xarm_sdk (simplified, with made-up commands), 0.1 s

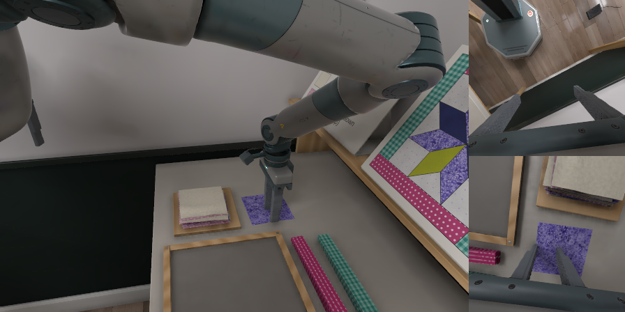R 466 -443 16, 0 0 -100, 93 37 0, 44. L 443 276 194, 0 0 -100, 0 100 0, 128. Base. Camera -222 -438 598, 85 13 -51, 15 -99 1
right.set_servo_cartesian([465.5, -443.3, 15.5, -179.9, 0.0, 111.5])
right.set_gripper_position(295)
left.set_servo_cartesian([442.8, 276.0, 193.6, 180.0, -0.1, -180.0])
left.set_gripper_position(850)
base.move(0.0, 0.0, 0.0)

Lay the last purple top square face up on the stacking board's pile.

right.set_servo_cartesian([467.7, -442.6, 14.9, -179.9, 0.0, 111.4])
right.set_gripper_position(361)
left.set_servo_cartesian([442.7, 276.2, 193.6, 180.0, 0.0, -180.0])
